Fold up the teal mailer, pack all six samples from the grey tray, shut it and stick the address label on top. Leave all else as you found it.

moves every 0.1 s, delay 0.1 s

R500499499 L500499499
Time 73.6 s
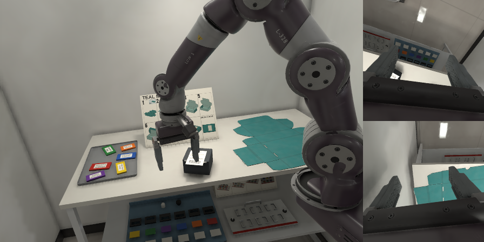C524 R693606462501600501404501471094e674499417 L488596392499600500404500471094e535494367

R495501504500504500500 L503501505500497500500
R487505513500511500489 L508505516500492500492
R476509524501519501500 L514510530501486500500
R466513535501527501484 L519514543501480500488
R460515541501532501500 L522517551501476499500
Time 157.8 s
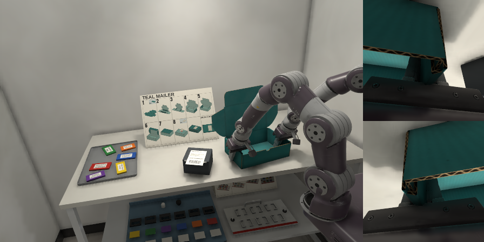C524 R606661509487592537405498470016e651563453 L547661492487592537405498470017e577558429

L502509502503501500503
L502509502503500500497
hold
L502509502503501500497
hold
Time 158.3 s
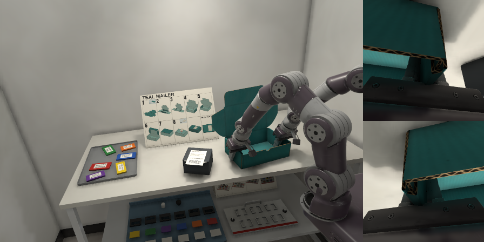C524 R606661509487592537405498470016e651563453 L547661492487592537405499470017e577558429

L501508502503500501500
hold
hold
R501510501504501499496 L501508502503500501496
hold
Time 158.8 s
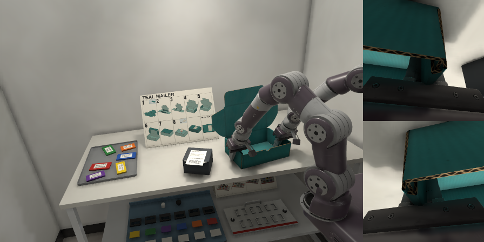C524 R606661509487592537405498470016e651563453 L547661492488592537404499471015e577558429

R501510501503500499496 L500509501503500501496
R500510501503500500500
hold
R500510501503500500496 L501508502503500501506
hold
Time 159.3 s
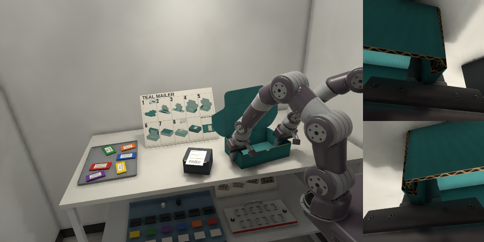C524 R606661509487592537405498470014e651563453 L547661492488592537404499471014e577558429

L501509502
hold
R500511501
hold
hold
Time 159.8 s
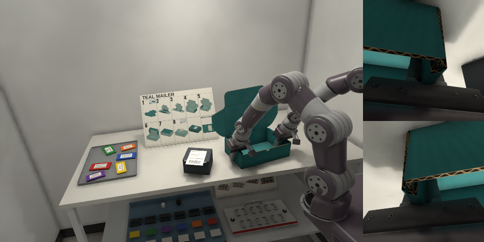C524 R606661509487592537405498470014e651563453 L547661492488592537404499471014e577559429

R501511502504500498507 L500509502503500502507
R502511502504500497500
R503511502505500496500 L500509502502500503500
R503511502505500495500 L499509501
R504511502 L499509501502500504500
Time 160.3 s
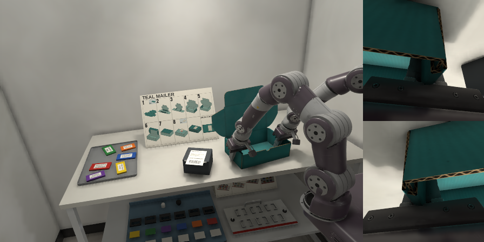C524 R606661509488592537405500470014e651563453 L547661492487592537404498471014e577558429

R504511502505500495500
L499509501502500504507
R504511502504501496507
hold
hold
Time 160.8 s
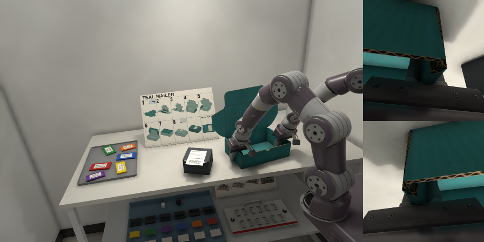C524 R606661510490592538405502469015e651564453 L547661492486592537404497472014e578558429

hold
hold
R503511502504501496507
R503509502
R503506502 L499510501
R503504502 L499511501502499503500
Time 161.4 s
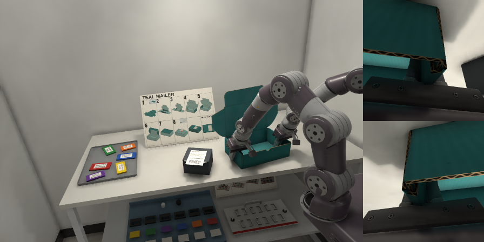C524 R606661510490592538405503469015e651564452 L547661492486592537404497472014e578558429

R503503502 L499512501
R502504502
R502506502 L499513501
R502508502
R502510502503501498500
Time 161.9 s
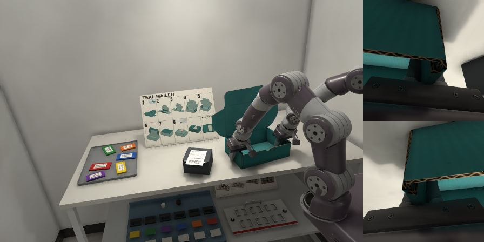C524 R607661510491592539405504469015e650564452 L547661492486592537404497472014e578558429

R502511502
R503512502
R503513502
hold
hold
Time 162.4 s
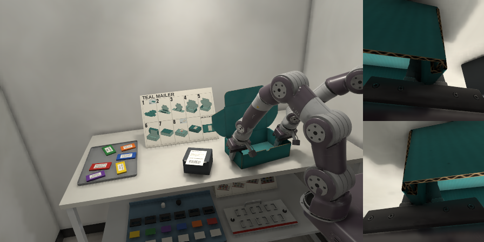C524 R607661510491592539405503470015e650564452 L547661492486592537404497471014e578558430

hold
hold
hold
hold
hold
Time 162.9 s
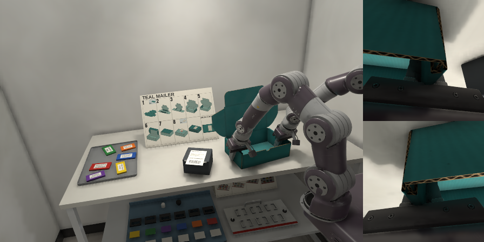C524 R607661510491592539405503470015e650564452 L547661492486592537404497471015e578558429

hold
hold
hold
R502512503504500499509 L499513502503499503509
R501511504505500499500 L498512502504499503500
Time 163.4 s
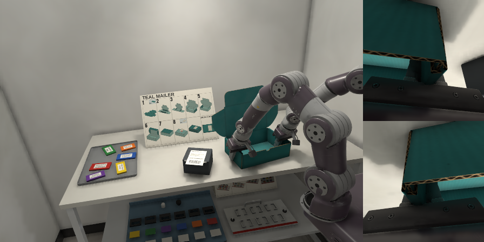C524 R607661510491592539405503470015e650564452 L547661492486592537404497471015e578558429

R501511504507500500500 L499512503506499503500
R501511505507500501500 L500512504507500502509
R501511505507500501500 L500511505507500502500
R498501501499501499500 L496500505502501501500
hold
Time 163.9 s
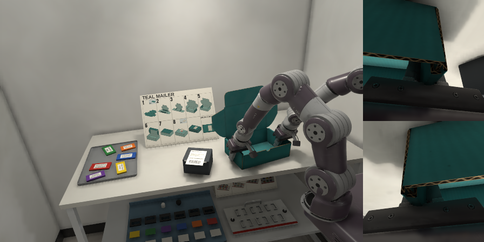C524 R606660510489590542405502470015e651564452 L547661491484591537405496470017e578558429

R499502502501500499500 L497501505
R502502500
hold
R502502500501500500515 L501502501501500501514
hold
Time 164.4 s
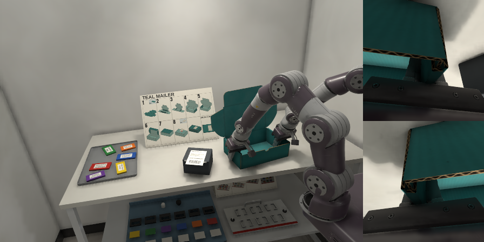C524 R605660510490591540405503470015e650563452 L546661492485592537405496470016e578558429

L501503500
L501503500
L501503500501500500500
hold
hold
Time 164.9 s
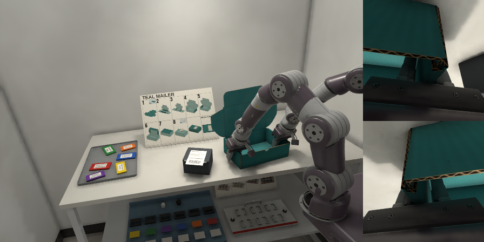C524 R605660510490591540405503470030e650563452 L546661492485591537405496470030e578557429

R501502501503499500500 L501502502503500501500
R500501502505499501500 L501501503506500502500
R500500503506500502500 L500500504507500502500
R500501503506500502500 L500501503506500502500
R500504502 L500504502504500502500
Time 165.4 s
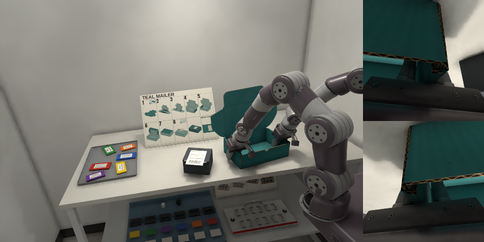C524 R605659511489589544405503470030e651563451 L546660493483589543405496470030e578558427

R501508501502499501500 L501508501
R501510500 L502511500
R502513500 L502512501
R502514500 L502513501
R499500501500500500500 L498501500500500500500
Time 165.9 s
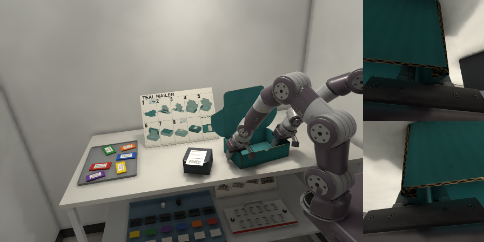C524 R605660511487588546405502470030e650563451 L545661492482588543405495469030e578558428

R494503504 L491498518510502507500
hold
hold
hold
hold
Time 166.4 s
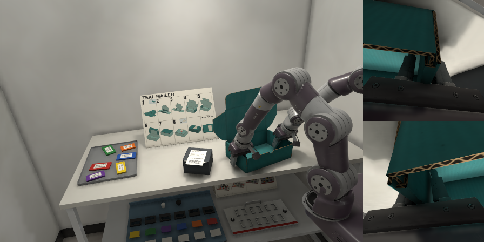C524 R605659510487588545405501470030e650563451 L548662484488594532406499467030e576556428

hold
hold
R500500501 L503501505
R500495501e499495500 L502497505e502497501
R501489501e499488501 L502491504e501490502
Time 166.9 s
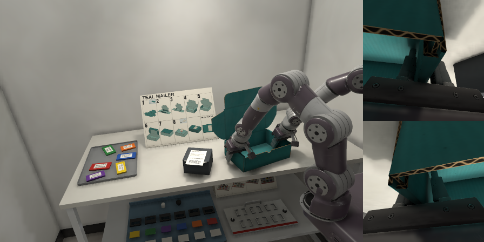C524 R604659511487588546405502470030e651563451 L545660490484590540405497469030e577557427

R501482501e499482501 L501483502e500483502
R501477499e500479500 L501476500e501478500
R501472498e501476499 L501471499e501475499
R501473499e500476500 L501473499e501476499
R501475500e500477501 L501475500e500477500
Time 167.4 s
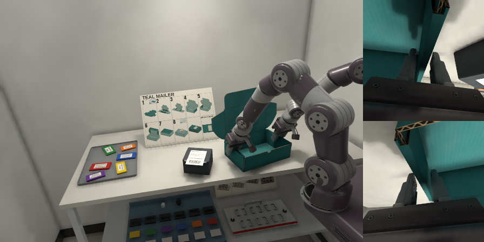C524 R604649511488588546405502470030e651553450 L545651491483589541405496469030e578547427

R501478500e499479501 L501477500e500478501
R501478499e499479501 L501477500e500478501
R501479499e499479501 L501478499e500478501
R501478499e499478501 L501478499e500478501
R501477499e499478501 L501478499e500478501
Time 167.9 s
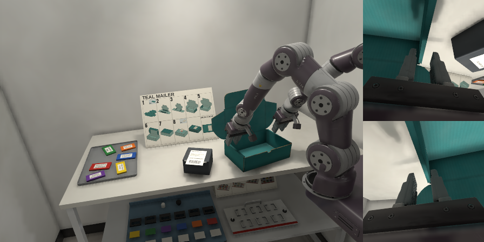C524 R604637511488588546405502470030e651541450 L545639491483589541405496469030e578535427

R501478499e499478501 L501477500e500478501
R501477500e500478500 L501476499e500477501
R501476500e500478500 L501476499e500477501
R502477499e500478501 L501478499e500478501
R501478499e499478501 L502478500e500479501
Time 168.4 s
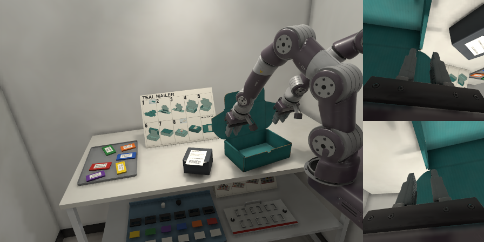C524 R604625511488588546405502470030e651529450 L545627491482589541405496469030e578523427

R501478499e499479501 L501477500e500478501
R501478499e499479500 L501477499e500478501
R501480499e499480501 L501480499e499480502
R501484499e498482502 L501484499e499483503
R502490500e498488502 L501490499e499489502
